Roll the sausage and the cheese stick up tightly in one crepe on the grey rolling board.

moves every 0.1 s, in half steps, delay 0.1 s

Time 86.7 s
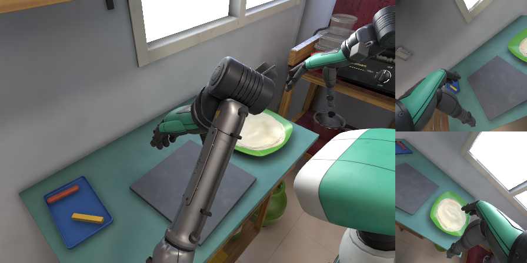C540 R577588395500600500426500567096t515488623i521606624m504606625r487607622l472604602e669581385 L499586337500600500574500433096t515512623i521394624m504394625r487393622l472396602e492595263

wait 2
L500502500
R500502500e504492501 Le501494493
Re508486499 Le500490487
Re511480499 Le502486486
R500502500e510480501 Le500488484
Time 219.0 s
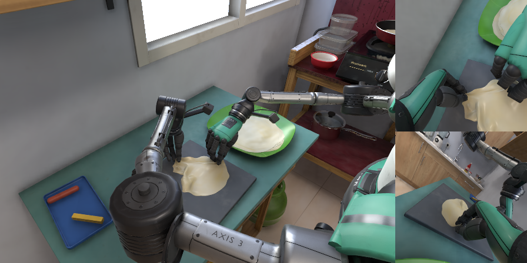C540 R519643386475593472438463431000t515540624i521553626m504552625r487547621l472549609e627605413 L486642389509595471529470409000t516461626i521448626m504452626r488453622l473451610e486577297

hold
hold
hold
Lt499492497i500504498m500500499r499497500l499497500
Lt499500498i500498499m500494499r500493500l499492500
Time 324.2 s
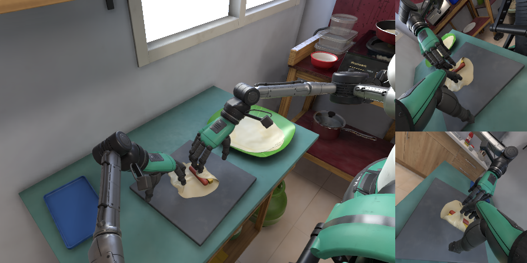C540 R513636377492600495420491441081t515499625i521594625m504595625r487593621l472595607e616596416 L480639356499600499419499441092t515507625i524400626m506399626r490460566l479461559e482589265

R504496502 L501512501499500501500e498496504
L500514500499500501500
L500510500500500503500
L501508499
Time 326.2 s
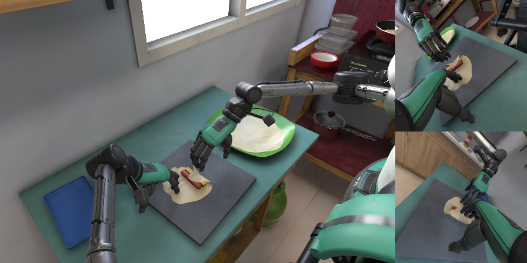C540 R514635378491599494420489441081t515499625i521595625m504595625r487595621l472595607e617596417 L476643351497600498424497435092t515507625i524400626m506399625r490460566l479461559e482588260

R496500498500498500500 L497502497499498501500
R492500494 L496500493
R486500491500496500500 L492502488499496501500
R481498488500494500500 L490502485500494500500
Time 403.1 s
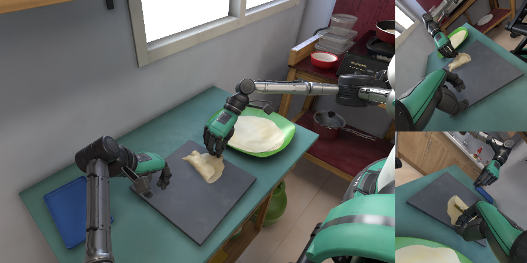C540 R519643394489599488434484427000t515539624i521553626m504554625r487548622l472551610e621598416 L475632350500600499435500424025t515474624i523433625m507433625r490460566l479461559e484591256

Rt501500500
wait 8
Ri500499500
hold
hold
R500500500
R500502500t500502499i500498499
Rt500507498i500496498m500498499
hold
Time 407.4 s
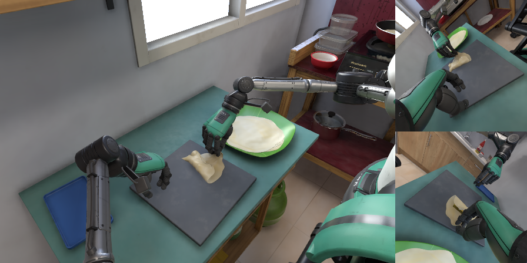C540 R519641394494600495432492427000t514541624i522553625m504553625r487548622l473550610e619596417 L475632350500600499435500424025t515474624i523433625m507433625r490460566l479461559e484591256

R492484491509502492500
R492484491507504493500
R489484491506504495500
R489486488506504495500
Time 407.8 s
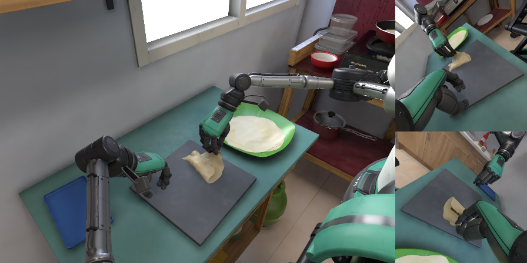C540 R517637392500600500430500429000t514541624i522553625m504553625r487548622l473550610e615593417 L475632350500600499435500424025t515474624i523433625m507433625r490460566l479461559e484591256

R489486488507504493500
R487486488509502492500
R485486489509502489500
R485488486509504489500
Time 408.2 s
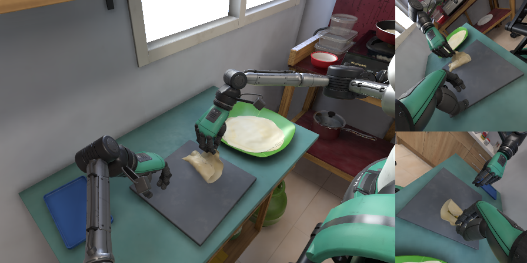C540 R514635390505600506429508431000t514541624i522553625m504553625r487548622l473550610e610591417 L475632350500600499435500424025t515474624i523433625m507433625r490460566l479461559e484591256

R487490485509504492500
R487492488510504491500
R487494485509502489500
R485496484511502488500
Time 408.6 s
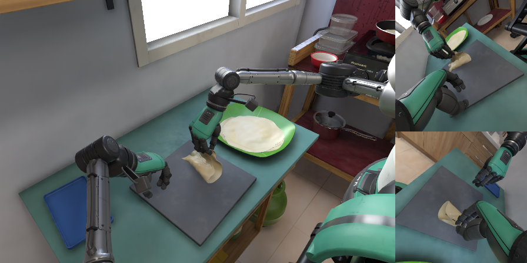C540 R511633387513598513428518434000t514541624i522553625m504553625r487548622l473550610e603588415 L475632350500600499435500424025t515474624i523433625m507433625r490460566l479461559e484591256

R484498485511502488500
R484498485512500489500
R485500484512500489500e460480485
R484500485513502488500
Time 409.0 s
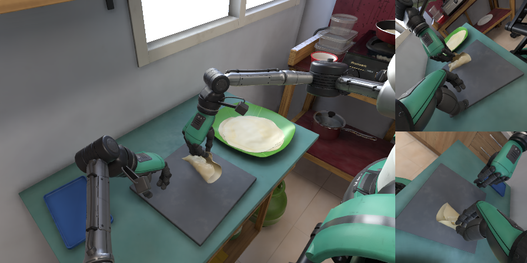C540 R508632384522595520429530436000t514541624i522553625m504553624r487548622l473550610e594586413 L475632350500600499435500424025t515474624i523433625m507433625r490460566l479461559e484591256

R485502486512502487500
R485504486512500487500
R485508486511500488500
R488508487509500489500
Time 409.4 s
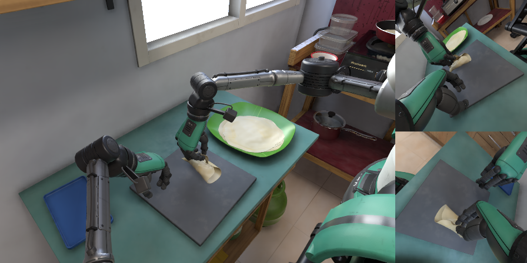C540 R505633382532590528433543440000t514541624i522553625m504553624r487548622l473550610e585582408 L475632350500600499435500424025t515474624i523433625m507433625r490460566l479461559e484591256

R492506491509500492500
R493504495507500493500
hold
R499500499
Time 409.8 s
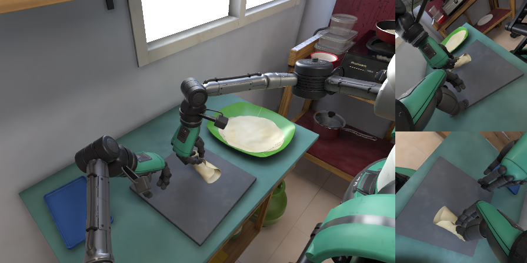C540 R504634380538587533435550442000t514541624i522553625m504553624r487548622l473550610e579581404 L475632350500600499435500424025t515474624i523433625m507433625r490460566l479461559e484591256

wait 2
R499500499
R497502497503500497500
R495504494504500496500
R495506494506500495500
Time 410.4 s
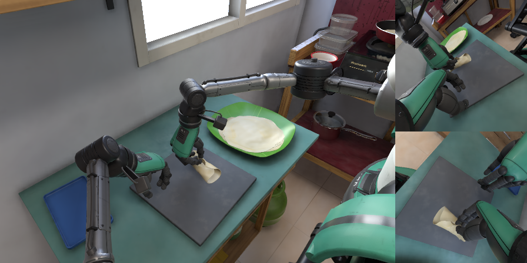C540 R503635380538586534436551443000t514541624i522553625m504553624r487548622l473550610e578581403 L475632350500600499435500424025t515474624i523433625m507433625r490460566l479461559e484591256

R493508493507498493500
R495508494507500493500
R495510494506500492500
R495512494506500492500
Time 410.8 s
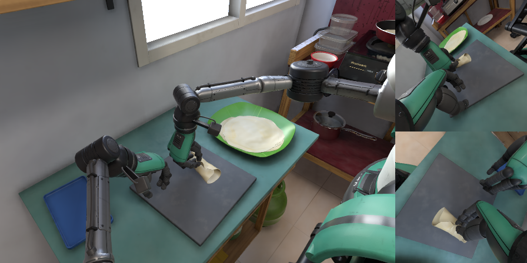C540 R502636379542582538438557445000t514541624i522553625m504553624r487548622l473550610e574581399 L475632350500600499435500424025t515474624i523433625m507433625r490460566l479461559e484591256

R495512494507500493500
R496510496506500495500
R496508496504500496500
R497508497504500496500
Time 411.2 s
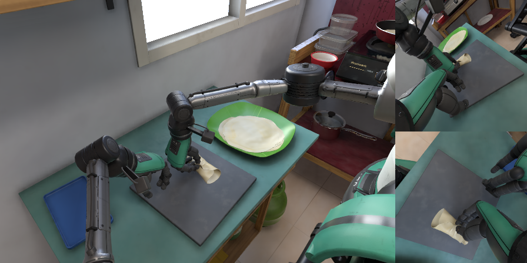C540 R501639378547578542442562448000t514541624i522553625m504553624r487548622l473550610e571581395 L475632350500600499435500424025t515474624i523433625m507433625r490460566l479461559e484591256

R499506499504500496500
R499504499
R499502499
hold
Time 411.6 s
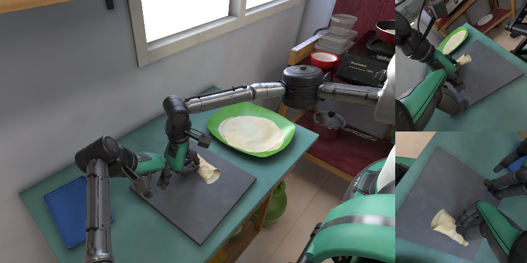C540 R501640378549576544443565450000t514541624i522553625m504553624r487548622l473550610e569581392 L475632350500600499435500424025t515474624i523433625m507433625r490460566l479461559e484591256

hold
R500500500 L499498499
L496498496
R499500499 L495498494
R497500497 L495500491
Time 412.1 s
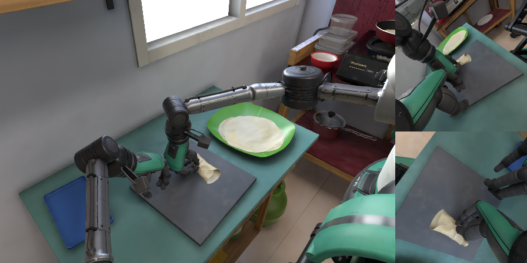C540 R501640378549576544443565450000t514541624i522553625m504553624r487548622l473550610e569581392 L474632350500600499435500424025t515474624i523433625m507433625r490460566l479461559e484591256

R497500497 L494500490
R497502497 L492498491
R497502497 L493498493
R497502497 L493500493
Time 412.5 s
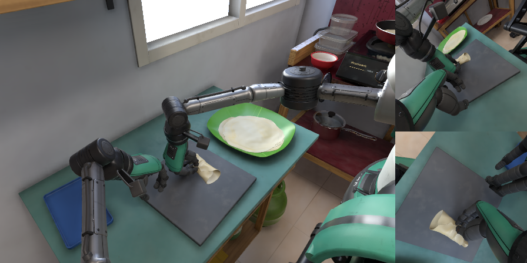C540 R500641377549576544443565450000t514541624i522553625m504553624r487548622l473550610e568581391 L473632348500600499435500424025t515474624i523433625m507433625r490460566l479461559e484591254

R497500497 L493500493
L495500494
hold
hold
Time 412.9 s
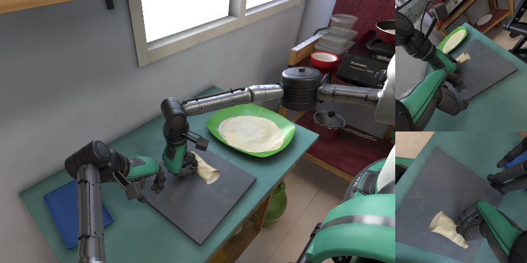C540 R499641376549576544443565450000t514541624i522553625m504553624r487548622l473550610e568581391 L471632346500600500435500424025t515474624i523433625m507433625r490460566l479461559e484591254

hold
R499498501497500503500
R499498501494500505500
R501500501491500508500
